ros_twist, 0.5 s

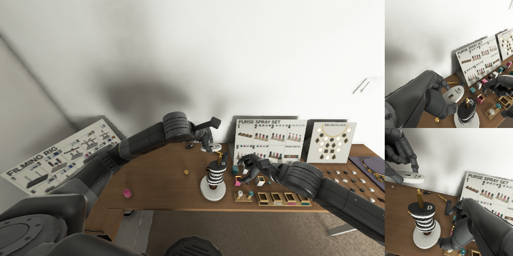R 400 -101 1001, -6 46 -89, 99 12 0, 43, tips 15 7 125, 15 86 125, 7 44 74, -10 40 66, -22 39 59. L 425 39 1093, 2 -44 -90, -100 -5 0, 21, tips 16 -22 124, 15 -71 125, 6 -45 63, -10 -43 56, -22 -41 51. Base. Head 15 42. Camera 73 22 1495, 72 20 -66, 26 -97 0

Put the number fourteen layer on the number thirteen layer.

right_twist: {linear: {x: 0.000, y: -0.002, z: 0.000}, angular: {x: 0.00, y: 0.00, z: 0.00}}
right_gripper: {position: 0.043}
right_thumb: {thumb_x: 0.000, thumb_y: 0.000, thumb_z: 0.000}
right_index: {index_x: 0.000, index_y: 0.000, index_z: 0.000}
right_middle: {middle_x: 0.000, middle_y: 0.000, middle_z: 0.000}
right_ring: {ring_x: 0.000, ring_y: 0.000, ring_z: 0.000}
right_little: {little_x: 0.000, little_y: 0.000, little_z: 0.000}
left_twist: {linear: {x: -0.025, y: -0.074, z: -0.016}, angular: {x: 0.00, y: -0.01, z: 0.04}}
left_gripper: {position: 0.006}
left_thumb: {thumb_x: 0.000, thumb_y: 0.000, thumb_z: 0.000}
left_index: {index_x: 0.000, index_y: 0.000, index_z: 0.000}
left_middle: {middle_x: 0.000, middle_y: 0.000, middle_z: 0.000}
left_ring: {ring_x: 0.000, ring_y: 0.000, ring_z: 0.000}
left_little: {little_x: 0.000, little_y: 0.000, little_z: 0.000}
cmd_vel: {linear: {x: 0.000, y: 0.000}, angular: {z: 0.000}}
head: {pan: 0.00, tilt: 0.00}
